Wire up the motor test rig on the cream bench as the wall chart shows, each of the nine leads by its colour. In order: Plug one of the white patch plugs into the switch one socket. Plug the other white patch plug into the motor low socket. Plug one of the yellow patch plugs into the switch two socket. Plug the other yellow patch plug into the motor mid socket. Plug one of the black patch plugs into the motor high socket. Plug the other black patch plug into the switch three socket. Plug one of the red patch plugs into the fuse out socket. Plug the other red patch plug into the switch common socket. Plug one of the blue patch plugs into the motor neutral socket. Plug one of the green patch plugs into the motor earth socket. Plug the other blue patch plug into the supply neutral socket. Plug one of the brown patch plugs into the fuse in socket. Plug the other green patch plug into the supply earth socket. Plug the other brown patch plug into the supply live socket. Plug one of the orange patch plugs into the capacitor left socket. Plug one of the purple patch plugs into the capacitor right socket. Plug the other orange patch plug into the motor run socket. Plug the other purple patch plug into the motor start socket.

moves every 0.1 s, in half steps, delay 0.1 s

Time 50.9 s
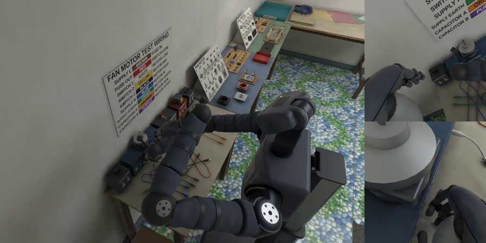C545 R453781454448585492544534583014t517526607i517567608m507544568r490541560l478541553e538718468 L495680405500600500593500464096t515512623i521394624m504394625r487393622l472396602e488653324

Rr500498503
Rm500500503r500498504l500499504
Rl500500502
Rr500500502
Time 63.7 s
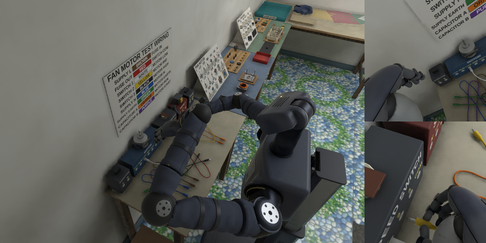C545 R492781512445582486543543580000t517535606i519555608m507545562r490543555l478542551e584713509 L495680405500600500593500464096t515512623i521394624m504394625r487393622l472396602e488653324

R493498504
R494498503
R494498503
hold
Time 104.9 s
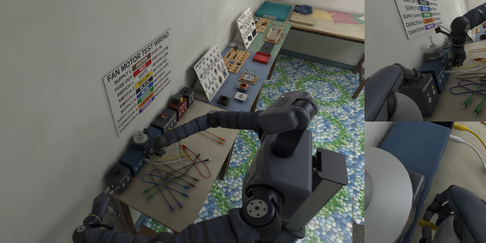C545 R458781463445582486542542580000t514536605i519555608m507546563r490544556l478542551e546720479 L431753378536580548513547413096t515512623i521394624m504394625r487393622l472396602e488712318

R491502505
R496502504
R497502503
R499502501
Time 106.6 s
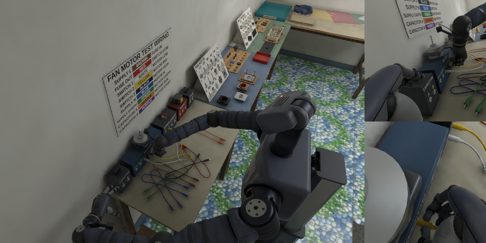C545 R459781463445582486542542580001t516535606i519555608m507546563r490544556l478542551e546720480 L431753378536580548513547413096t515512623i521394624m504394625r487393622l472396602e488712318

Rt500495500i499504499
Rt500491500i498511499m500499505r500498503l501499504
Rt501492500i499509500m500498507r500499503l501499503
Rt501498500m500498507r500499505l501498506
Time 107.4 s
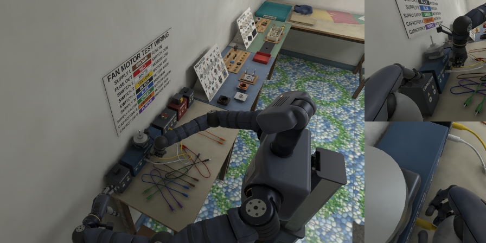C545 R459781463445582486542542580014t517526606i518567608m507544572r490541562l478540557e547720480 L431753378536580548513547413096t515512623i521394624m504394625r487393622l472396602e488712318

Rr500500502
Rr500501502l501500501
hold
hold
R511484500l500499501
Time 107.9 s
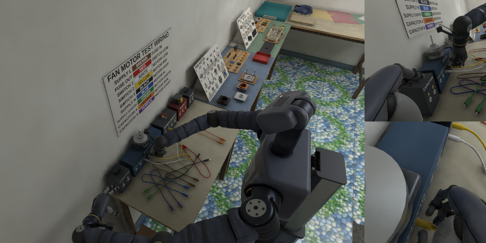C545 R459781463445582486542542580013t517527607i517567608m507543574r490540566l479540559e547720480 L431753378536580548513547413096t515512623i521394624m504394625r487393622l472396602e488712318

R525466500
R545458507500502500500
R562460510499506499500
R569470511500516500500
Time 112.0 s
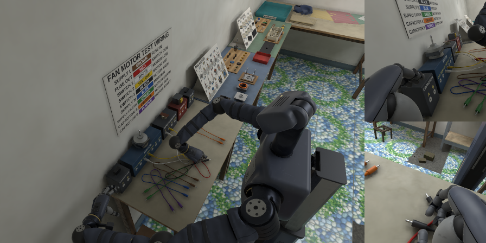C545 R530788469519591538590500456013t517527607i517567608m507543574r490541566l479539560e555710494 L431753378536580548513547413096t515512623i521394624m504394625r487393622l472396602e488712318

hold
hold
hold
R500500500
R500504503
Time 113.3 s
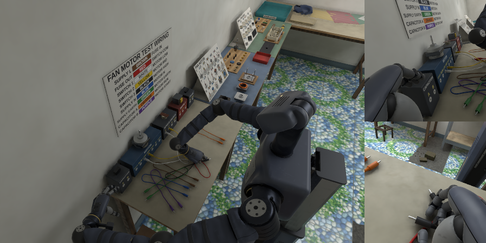C545 R530792470518591538590500457013t517527607i517567608m507543574r490541566l479539560e555712494 L431753378536580548513547413096t515512623i521394624m504394625r487393622l472396602e488712318

R500504500
R500506500
R500500500r500499500
hold
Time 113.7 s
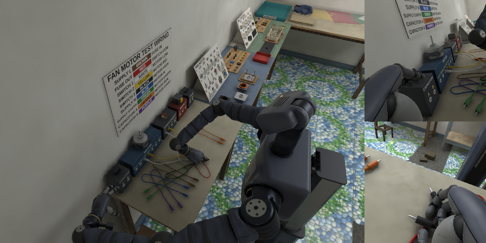C545 R530792470518591538590500457012t518528606i518567607m507543574r490541566l479539560e555712493 L431753378536580548513547413096t515512623i521394624m504394625r487393622l472396602e488712318

hold
hold
Rr500500499
hold
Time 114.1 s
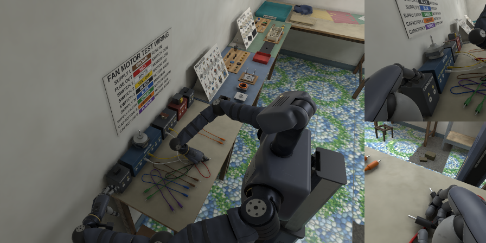C545 R530792470518591538590500457012t518527606i517567607m507543574r490540566l479539560e555712494 L431753378536580548513547413096t515512623i521394624m504394625r487393622l472396602e488712318

hold
Rt499500500
Rt500505500i501495500
Ri500495500
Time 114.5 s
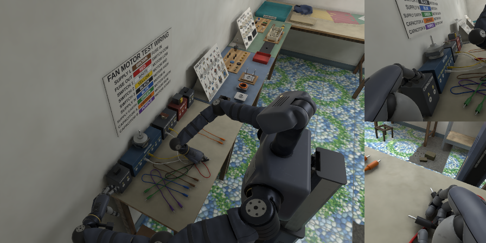C545 R530792470518591538590500457012t517527606i518566607m507543574r490540566l479539560e555712494 L431753378536580548513547413096t515512623i521394624m504394625r487393622l472396602e488712318

Ri500495500
Ri500495500
Ri501495500
Rt500502500i501495500
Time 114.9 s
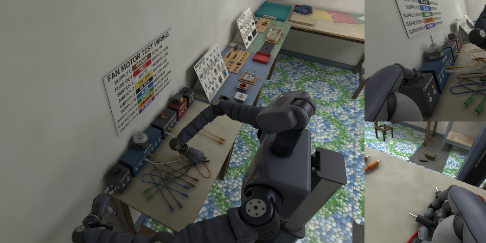C545 R530792470518591538590500457005t518532607i518560608m507543574r490540566l479539560e555712494 L431753378536580548513547413096t515512623i521394624m504394625r487393622l472396602e488712318

Rt500504500i501495500
Ri500495500
Rt500502499i500498499
Rt500505497i501496497m500500498r500501498l500501498
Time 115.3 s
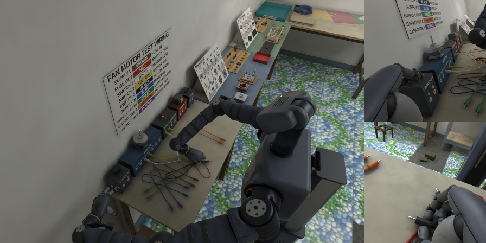C545 R530792470518591538590500457002t518533607i519556609m507543574r490540566l479539560e555712494 L431753378536580548513547413096t515512623i521394624m504394625r487393622l472396602e488712318

Ri501495497m500500497r500500497l501500497
Rm500500497r500500497l501500497
Rm500500497r500500497l501500497
hold
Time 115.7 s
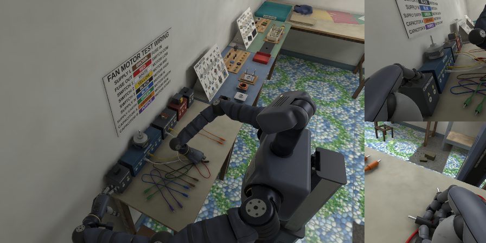C545 R530792470518591538590500457001t518534606i519556608m507543571r490540563l479539557e555712493 L431753378536580548513547413096t515512623i521394624m504394625r487393622l472396602e488712318

Rm500500497r500500497l500500498
Rm500500497l500500498
hold
Rm500500497r500501498l500501498
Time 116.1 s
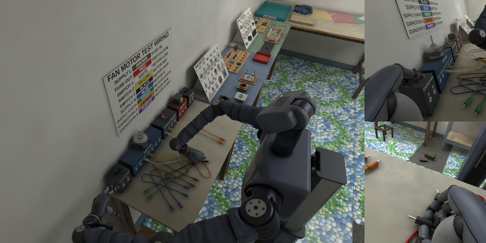C545 R530792470518591538590500457001t518534606i519556608m507544567r490540560l479539554e555712493 L431753378536580548513547413096t515512623i521394624m504394625r487393622l472396602e488712318

hold
hold
Rm500501499r499501499l500501499
Rt500508497i502492496m500501501l500501500
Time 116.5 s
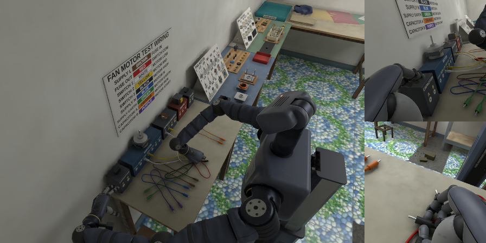C545 R530792470518591538590500457001t518534606i519556608m507544565r490541558l479540553e555712493 L431753378536580548513547413096t515512623i521394624m504394625r487393622l472396602e488712318

Rt501515492i503486491r500501500
R501498501t502522487i504480486m499500500r500501500
R500492500m500500499r500501499l500500499
R500484500m500500498
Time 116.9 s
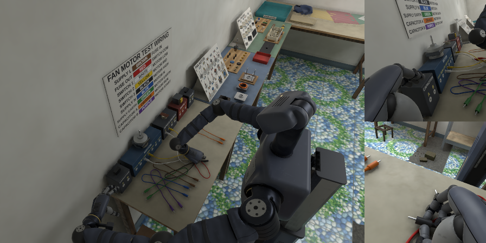C545 R530792470518591538590500457000t517535606i519555608m506544565r490542558l478541553e555712494 L431753378536580548513547413096t515512623i521394624m504394625r487393622l472396602e488712318

R501482501r500501498
R501484501l500501499
hold
Rt503519489m500501499
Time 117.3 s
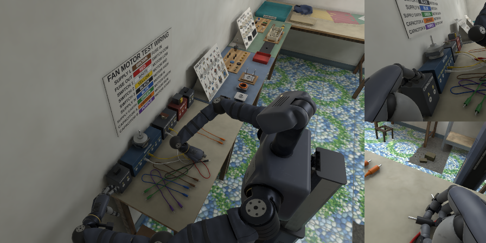C545 R530788470518591538590500457000t517536605i519555608m507544564r490543556l478542551e555710495 L431753378536580548513547413096t515512623i521394624m504394625r487393622l472396602e488712318

Rt502515493i503484490m500501498
Rt502510495i502488493r500501499l500500499
R499498501500498500500t502509496i502490494
R493490501500492503500
R483482503501484507500m500500501l501500500
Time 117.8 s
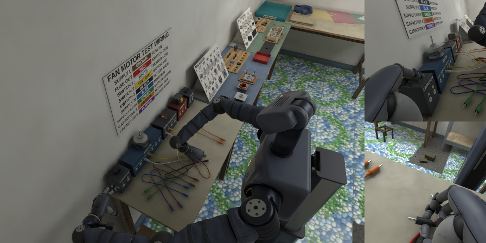C545 R530788470518591538590500457000t517535605i520555608m507545562r490544555l478542550e555710495 L431753378536580548513547413096t515512623i521394624m504394625r487393622l472396602e488712318

R474474505504476510500
R469470505504470513500
R467470504504470513500t501511495i498488493r500499500l500500501
R466474502504470513500t502511495
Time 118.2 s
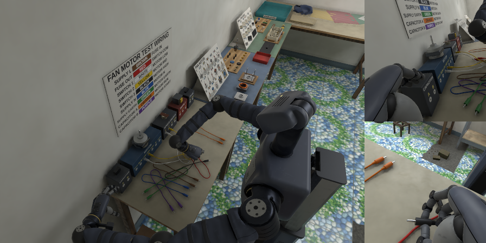C545 R524783471505591542596507473000t517535605i523555609m507545563r490544555l478542550e553706495 L431753378536580548513547413096t515512623i521394624m504394625r487393622l472396602e488712318

R465476501503468511500t502512495i499488492
R465480501501468513500i499487492
R465490501500468511500t502513494i500486491
R463496499500470511500i503486491
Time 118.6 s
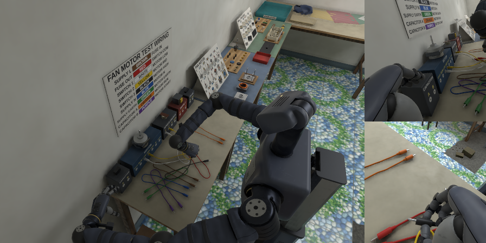C545 R516778471486589543598517497000t517535605i518555609m507545563r490543555l478542551e551701494 L431753378536580548513547413096t515512623i521394624m504394625r487393622l472396602e488712318

R463500499500470511500
R463500499498468510500
R465500498497468511500t503514493i503485490
R465498495497468511500
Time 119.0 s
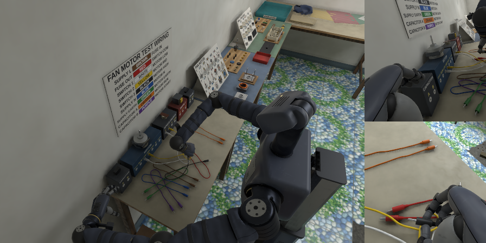C545 R507777471469588536595525520000t516536605i519555609m507545563r490543555l478542551e549699494 L431753378536580548513547413096t515512623i521394624m504394625r487393622l472396602e488712318

R465498495497468511500
R462500495496468510500
R462500495496468510500
R461500494496468510500
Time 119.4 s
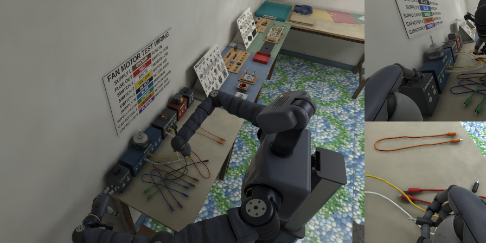C545 R498777470455586525585533541000t517536605i519555609m507545563r490543555l478542551e549697494 L431753378536580548513547413096t515512623i521394624m504394625r487393622l472396602e488712318

R459500495496468507500
R456498498496468504500
R453498498496468504500
R450500500496466504500
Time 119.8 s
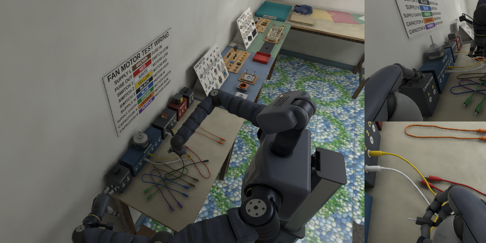C545 R488777468446584509571539559000t517536605i519555609m507545563r490543555l478542551e549695494 L431753378536580548513547413096t515512623i521394624m504394625r487393622l472396602e488712318

R448508503497466503500t503515492i504484489
R448514506499468504500t503516492i504483489
R452518505499472501500t503518490i504482487
R460516505499478501500t504520489i505480485
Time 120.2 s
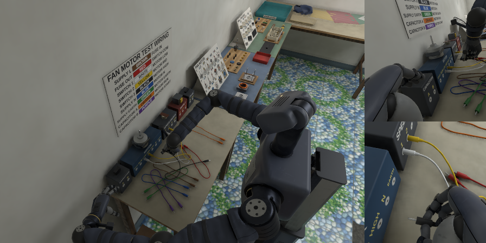C545 R477779468444582494553542574000t517536605i519555609m507545563r490543555l478542551e548696493 L431753378536580548513547413096t515512623i521394624m504394625r487393622l472396602e488712318

R472512502499484501500t504520488i505479484
R484508501500490500500
R493504501t503518490i505480485
Rt502514494i503484489m500500499r499501500l500500499
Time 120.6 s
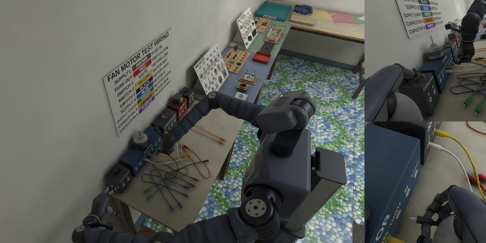C545 R470782468445582486543542580000t517537604i519555609m507545563r490543555l478542551e546697491 L431753378536580548513547413096t515512623i521394624m504394625r487393622l472396602e488712318

Rt502509497i503487492r499501499
Rt501508497i502489493
Rl501500500
Rr500500501
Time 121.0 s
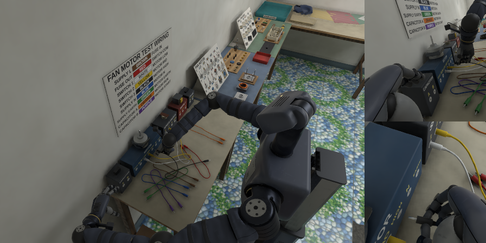C545 R470782468445582486543542580000t517536605i519555609m507545562r489544555l477542550e546697490 L431753378536580548513547413096t515512623i521394624m504394625r487393622l472396602e488712318

hold
hold
hold
hold
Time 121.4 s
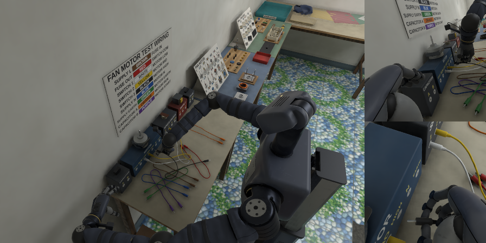C545 R470782468445582486543542580000t516536605i523555609m507545562r490544556l478542550e546697490 L431753378536580548513547413096t515512623i521394624m504394625r487393622l472396602e488712318

hold
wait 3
R499500499496506499500
R496502499492512497500
R494502500492516497500
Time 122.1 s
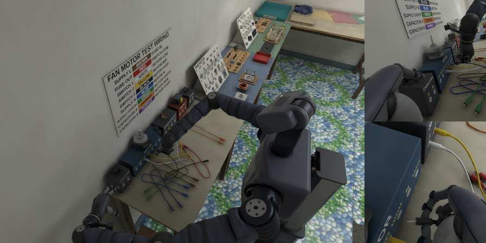C545 R470782468445583486546544578000t516536605i523555609m507545562r490544556l478542550e546697490 L431753378536580548513547413096t515512623i521394624m504394625r487393622l472396602e488712318

R496502501492516497500
R497504500492514494500
R497504500492514494500
R496502499490516496500
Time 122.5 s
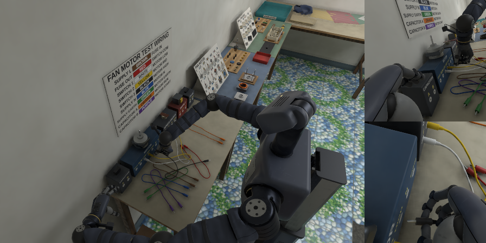C545 R469783468447584487556547569000t516536605i523555609m507545562r490544556l478542550e545699489 L431753378536580548513547413096t515512623i521394624m504394625r487393622l472396602e488712318

R497502500492514497500
R497500500496508499500
hold
hold
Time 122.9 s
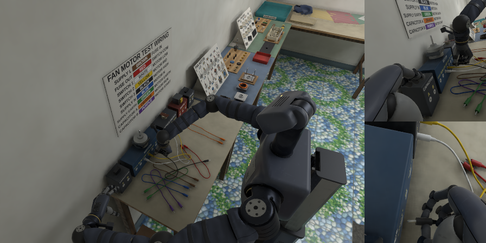C545 R468783468447584487562548562000t516536605i523555609m507545562r490544556l478542550e544700487 L431753378536580548513547413096t515512623i521394624m504394625r487393622l472396602e488712318

hold
R499500501
R497500503
R496500501
R496500501
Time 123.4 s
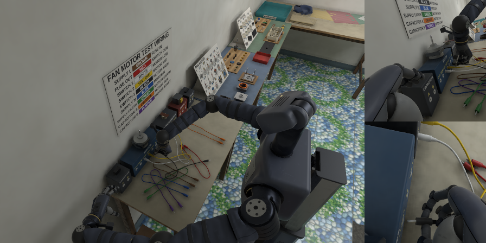C545 R467783468447584487562548562000t516536605i523555609m507545562r490544556l478542550e543700487 L431753378536580548513547413096t515512623i521394624m504394625r487393622l472396602e488712318

R497500503
R497500503
R497500503
R497500503
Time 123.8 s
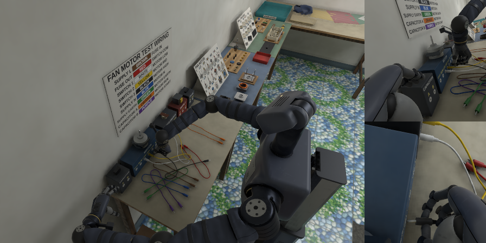C545 R467783469447584487562548562000t516536605i523555609m507545562r490544556l478542550e543700486 L431753378536580548513547413096t515512623i521394624m504394625r487393622l472396602e488712318

R496498501
hold
R497498503
R497500503
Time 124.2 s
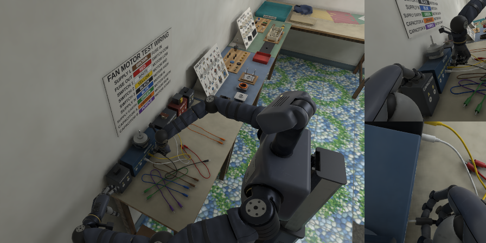C545 R466783469447584487562548562000t516536605i523555609m507545562r490544556l478542550e543700486 L431753378536580548513547413096t515512623i521394624m504394625r487393622l472396602e488712318

R497500503
R497500503
R494498503t503510496i499488493m500500501l500500501
Rt503512494i499486491
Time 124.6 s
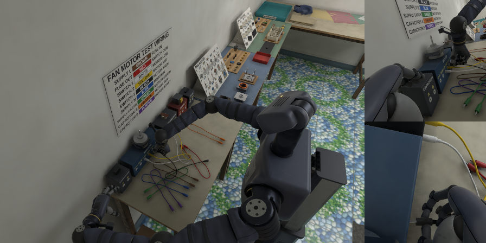C545 R465783470447584487562548562000t516536605i522555609m507545562r490544556l478542550e543700486 L431753378536580548513547413096t515512623i521394624m504394625r487393622l472396602e488712318

R494498503t504514493i501484489
R494498503t504516492i504483488
R494498503t505518490i504481486
R500500500t505520489i504479484
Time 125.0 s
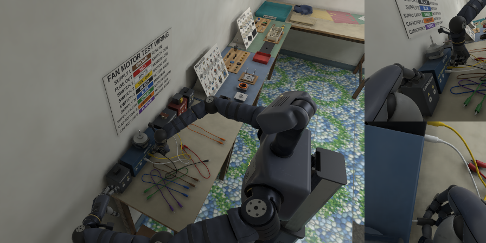C545 R465783470447584487562548562000t515537604i519555609m507545563r490544556l478542551e542700485 L431753378536580548513547413096t515512623i521394624m504394625r487393622l472396602e488712318

R501502501
hold
hold
hold
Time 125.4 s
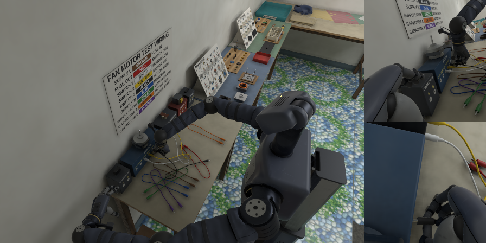C545 R465784469447584487562548562000t514538604i519553608m507546562r490544556l478542551e542701485 L431753378536580548513547413096t515512623i521394624m504394625r487393622l472396602e488712318

hold
hold
Rt506519488i504481484
R499494504
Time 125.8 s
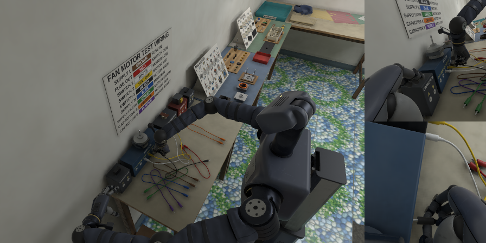C545 R465784469448584487562548562000t515539604i520552608m507546562r490544556l478542551e542701485 L431753378536580548513547413096t515512623i521394624m504394625r487393622l472396602e488712318

hold
R498494507
R496494510
R494494508
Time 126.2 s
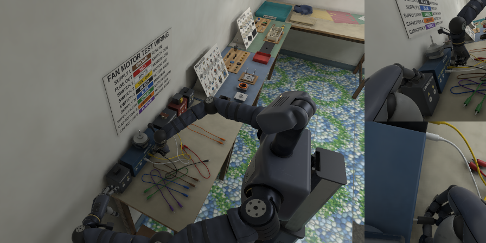C545 R465784469448584487562548562000t515539604i519551608m507546562r490544556l478542551e542701485 L431753378536580548513547413096t515512623i521394624m504394625r487393622l472396602e488712318

R494494508
R494494511t506519488i505481484
R493492513
R493492513
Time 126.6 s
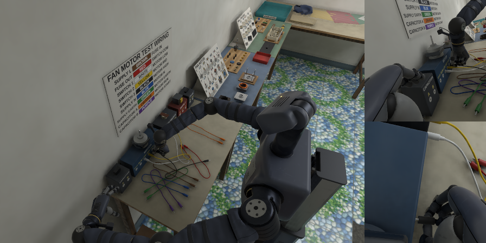C545 R464784469448584486562548562000t515540604i519550608m507546562r490544556l478542551e542701484 L431753378536580548513547413096t515512623i521394624m504394625r487393622l472396602e488712318

R501500501500500500500t506520488i505481483
hold
hold
Rt506521486i505481483
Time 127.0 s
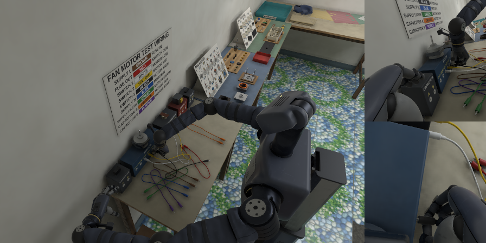C545 R464785469448584486562548562000t515541606i519549608m507546561r490544556l478542551e541701484 L431753378536580548513547413096t515512623i521394624m504394625r487393622l472396602e488712318

hold
hold
Rt506521485i505481482
R501496504
R500492506
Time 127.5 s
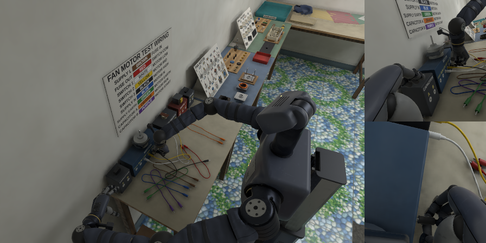C545 R464784469448584486562548562000t515541606i519549608m507546561r490544556l478542551e541701484 L431753378536580548513547413096t515512623i521394624m504394625r487393622l472396602e488712318

R501490507
R501490507
R500490508t506521484
R498490510
